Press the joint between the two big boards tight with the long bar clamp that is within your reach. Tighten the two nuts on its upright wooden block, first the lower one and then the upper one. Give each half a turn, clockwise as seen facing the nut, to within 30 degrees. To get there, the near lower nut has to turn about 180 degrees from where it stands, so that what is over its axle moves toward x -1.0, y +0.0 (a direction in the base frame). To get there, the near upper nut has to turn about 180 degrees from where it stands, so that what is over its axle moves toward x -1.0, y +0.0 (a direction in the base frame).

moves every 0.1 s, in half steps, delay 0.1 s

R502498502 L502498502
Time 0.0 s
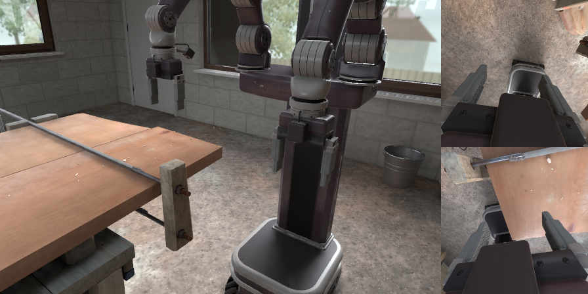C522 R463563478500600500420500561094e500464520 L543579401500600500421500561094e572476445

R500496502 L494500504494498502500
R500494502498500502500 L483506507486498505495
R498490504498502502500 L473510512475496508500
R498484506498502502500 L467514515469494510496
R496480506496502504500 L461514517469496516500
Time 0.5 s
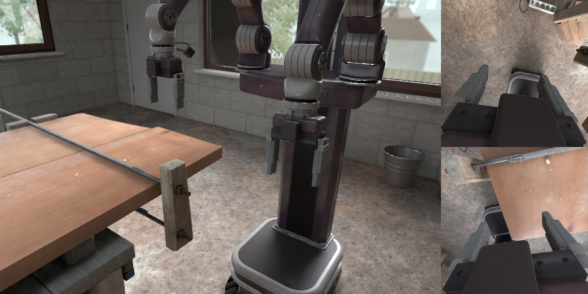C522 R463561479499600499421500561094e501463522 L537581402495599484419506558085e570474450

R494478504494504506500 L461512517472498524497
R494476504494504506500 L463510517478500528500
R494474504496504506500 L462510519483502533497
R494474506496504506500 L463510517489504535500
R494474506496504506500 L465510515493506536497
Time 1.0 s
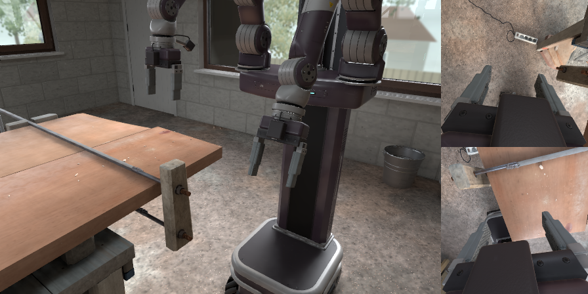C522 R461555480494600494423499564094e504459526 L527585407470589466418495558079e569475455

R492472505494504506500 L465508515497508536500
R492472505494504506500 L465504513501510536496
R492474505496504506500 L465502513505512535500
R494476506496504504500 L467498513510516533497
R494474506494502504500 L467496513512518531500
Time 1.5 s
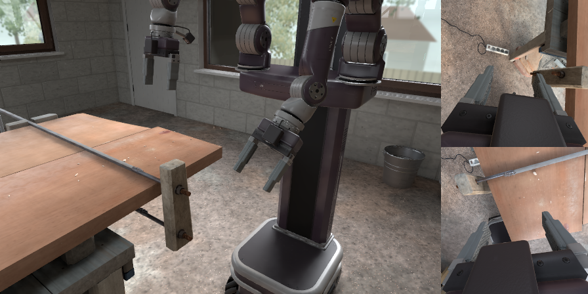C522 R458548481489599489426499567094e507456530 L516586410441576473430469564069e569479449

R492474505494502506500 L467496511514518529497
R492474505496504506500 L467496510514520527500
R494474506496504506500 L469494510514520527496
R494474506494504506500 L469492510516522527500
R494472506494504506500 L471492510516522525497
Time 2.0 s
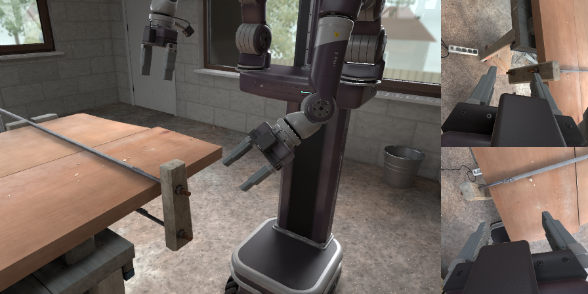C522 R456541482483597484428499569094e510453534 L507585414421561496454444569062e570487441

R494474506496504506500 L471492510516522525500
R493474508496504506500 L471490508518524525497
R493474508494504506500 L473490508518524523500
R494474506494504506500 L475490508518524523497
R494474506496504504500 L475490510518524523500
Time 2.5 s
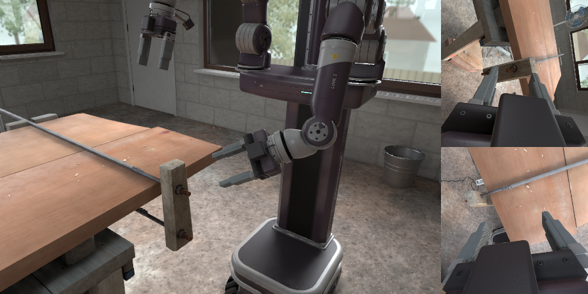C522 R454535483478595479431499572094e513450538 L499583416412541523483426565053e569500434

R492474505496504504500 L475490510518526523496
R492474505494504506500 L475488510516526523500
R491474507494504506500 L477488510518524523497
R493476508496504506500 L479486512518524523500
R494480506498502504500 L479484512518526523500
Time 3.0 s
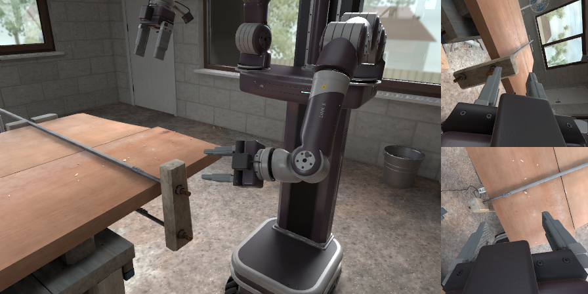C522 R451528485472593476433500575094e516449542 L492580419415517550513415551046e567520431

R496484504498502502500 L483484513516522521500
R496488502498502502500 L489486515515518519500
R500492502 L493488513509512513500
L497494508504504506503
R502496502
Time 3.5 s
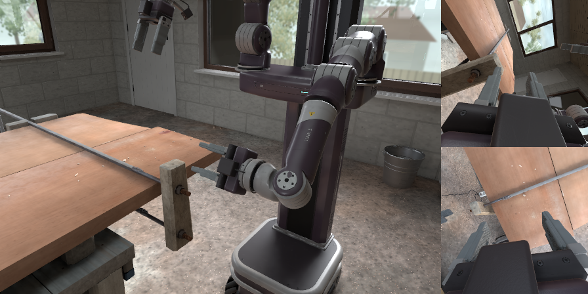C522 R450526485471592475434500575094e516448543 L489577422423501563531413538050e565538433

L502498500502500502495
hold
hold
hold
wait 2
L502496502
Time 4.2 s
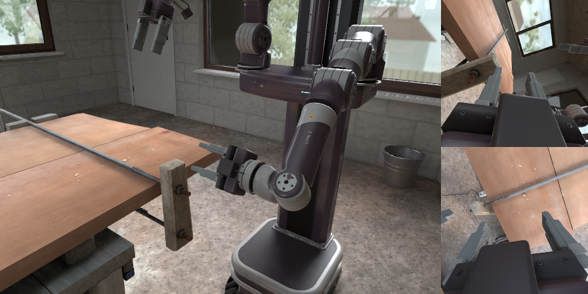C522 R450525485471592475434500575094e516448543 L489577422423499563531413537045e566540433

R504498504 L504494504
hold
hold
hold
hold
R500500500 L502500502
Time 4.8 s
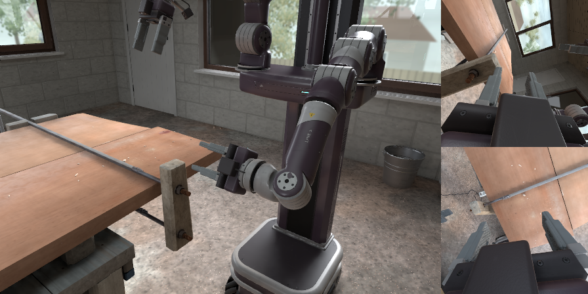C522 R450525485471592475434500575094e517448543 L490577422423499563531413537045e566538433

R502506502e498510500 L502508502e500506500
R502516502e500520500 L502518502e500516500
R502526502e500532500 L502526502e502528502
R500534500e498538500 L502530500e500536500
R502544502e498546500 L502542502e500544500
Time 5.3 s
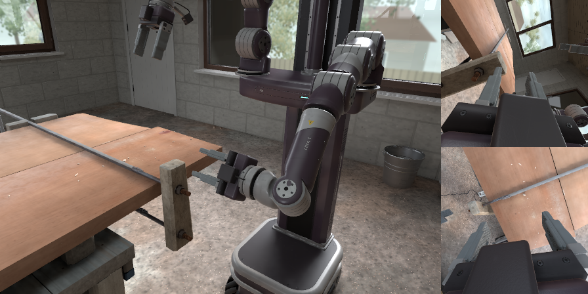C522 R450531485471592475434500575094e517454543 L490583422423499563531413538045e565544433

R502550502e498548500 L500550502e502554502
R502554502e496548498 L500556502e504566506
R502552502e496548498 L502552502e504562504
R502546502e498544498 L502544502e502548502
R502540500e500544500 L502540502e502542500
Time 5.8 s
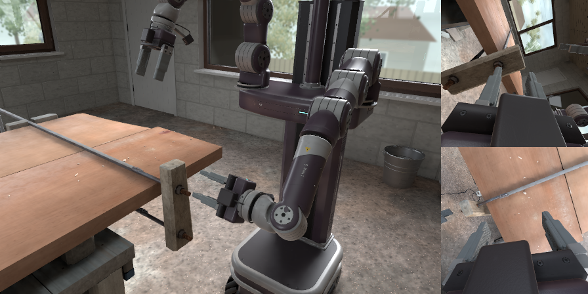C522 R450546485471592475434500575094e516467542 L490597423423499563531413538045e566559433

R502540502e500544500 L502540502e502544502
R502538502e498540500 L502538500e502544502
R500538502e498540498 L502540500e502544502
R502544500e498546500 L502542502e500546502
R502540500e500544500 L500538502e500542502
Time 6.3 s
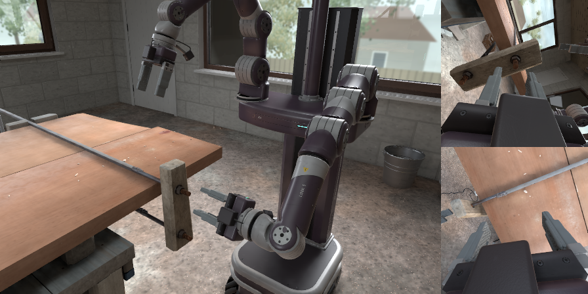C522 R450557485471592475434500575094e516479542 L490609422423499563531413537045e566571433

R502538502e500542500 L502538502e500542502
R502538502e498540500 L502538502e500540500
R500542502e498542498 L502542502e502546502
R500542502e498542500 L500540502e502544502
R502538500e500542500 L502538502e502542502
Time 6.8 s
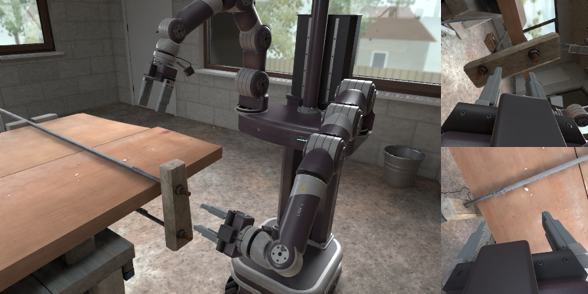C522 R450569485471592475434500575094e516490542 L490620423423499563531413537045e566582433

R502534500e500538500 L502534500e502538500
R502538502e500540500 L502538500e502540500
R502544502e498544500 L500542502e500546502
R502542502e500544500 L500542502e500544502
R502542502e498544500 L502542502e502546502
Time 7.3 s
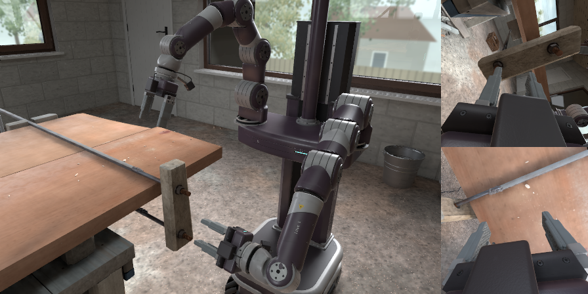C522 R450580485471592475434500575094e516501542 L490631423423499563531413538045e566593433

R500540500e498542500 L502540500e502542502
R500534500e500542500 L502534502e500534500
R502528502e502540502 L502526502e498524498
R502518502e502528502 L502518502e500518500
R500508500 L502508500
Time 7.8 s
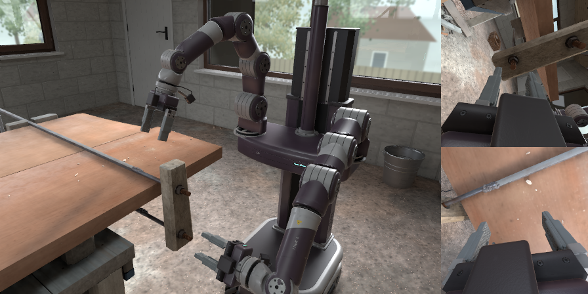C522 R450589485471592475434500575094e517512543 L490640423423499563531413538045e565601433

hold
R502502502
L500500502
hold
hold
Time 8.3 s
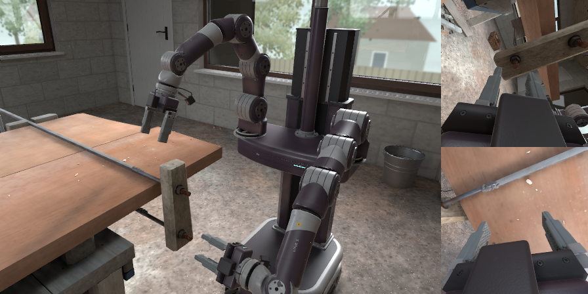C522 R450589485471592475434500575094e517512543 L490641422423499563531413537045e566602433

L485498517498498500496
L467496532
L459496539498500502500
L457496537498500502500
L463498533
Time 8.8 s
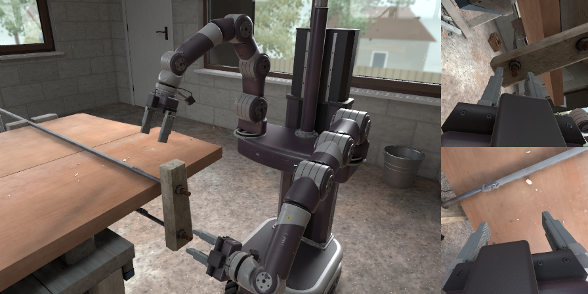C522 R450589485471592475434500575094e516512543 L481640430422500563532414539041e560599436

L472498526498498500500
L483498517
L491498511
L498498504
hold
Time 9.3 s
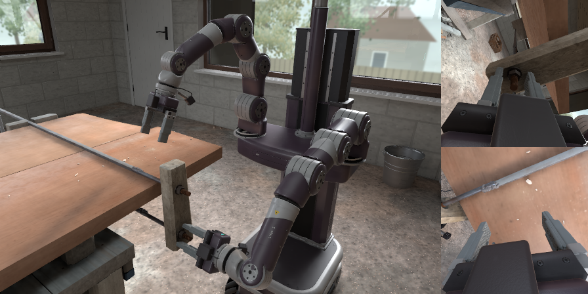C522 R450589485471592475434500575094e517512543 L476640434422500562531414540041e557597438

hold
L502498502500500502460
hold
hold
hold
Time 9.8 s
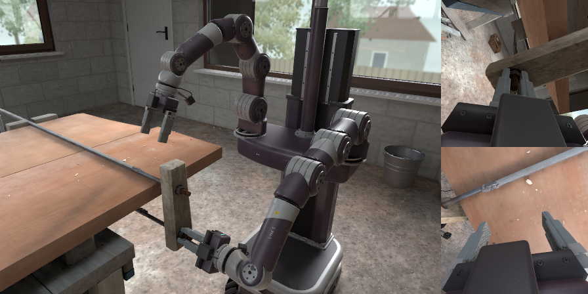C522 R450589485471592475434500575094e516512543 L476640434422500562532414540018e557597438

L502498502498500502500
L502498502483500513500
L500498502464500527500
L500498502445500542500
L500498502432500553500
L500498502423500560500
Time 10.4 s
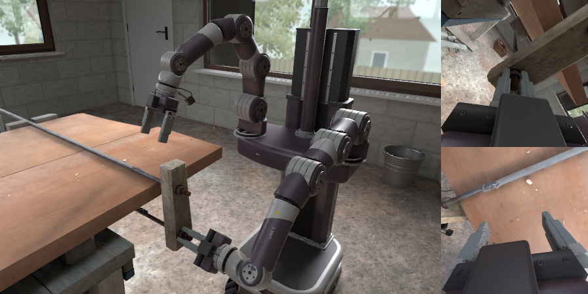C522 R450589485471592475434500575094e517512543 L476640434422500562550441563018e557598438

L500498502417500564500
L500498502415500566500
L500498502415500566500
L502498502417500566500
L502498502415500566500
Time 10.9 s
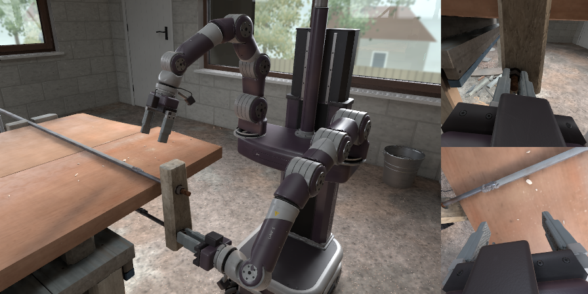C522 R450589485471592475434500575094e516512543 L476640434422500562558535573018e557598439

L502498502415500566500
L502498502415500566500
L502498502417500566500
L502498502417500566500
L502498502421500562500
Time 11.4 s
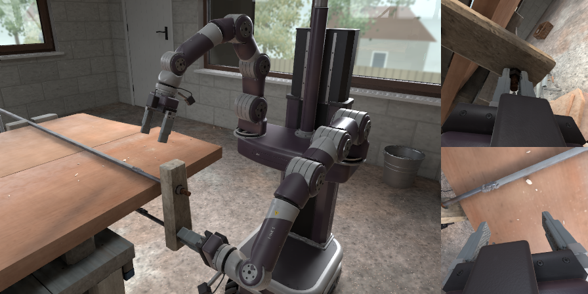C522 R450589485471592475434500575094e517512543 L476641434422500562513598516018e557598439

Re498498498 L502498502427500557500e498500498
L502500502442500546500
L502500502455500533500
L502500502470500522500
L500500502483500513526
